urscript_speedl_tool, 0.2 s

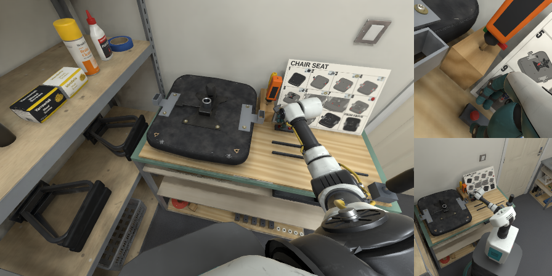R 364 622 592, 0 100 1, 7 -2 100, 29, tips 15 25 124, 24 69 125, 6 69 125, -10 40 66, -21 39 60. Base. Head -20 50. Camera 677, 0 78 63, 100 0 0

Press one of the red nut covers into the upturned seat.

speedl(in_tool([-0.003, 0.001, 0.025, 0.00, 0.00, 0.00]), a=5)
rq_move(178)
set_thumb([0.000, 0.000, 0.000])
set_index([0.000, 0.000, 0.000])
set_middle([0.000, 0.000, 0.000])
set_ring([0.000, 0.000, 0.000])
set_little([0.000, 0.000, 0.000])
set_base([0.000, 0.000, 0.00])
set_head([0.00, 0.00])
